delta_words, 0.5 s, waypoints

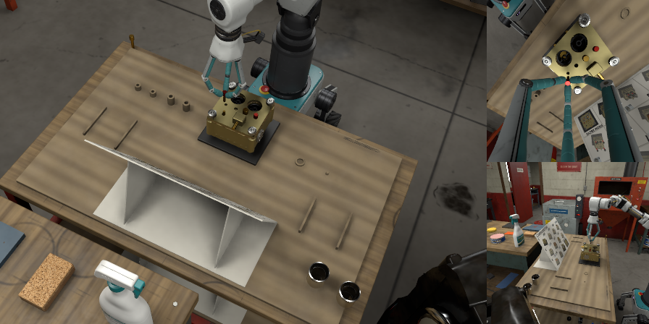R 23 1086 952, 0 100 0, -18 0 -98, 8, tips 0 -11 199, 9 6 199, -9 5 199. Base. Camera 1250, 5 83 56, 100 -7 0

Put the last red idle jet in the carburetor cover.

R right 6 down 9 away 1 close 8t500506498i492496497m507496497 B500500500
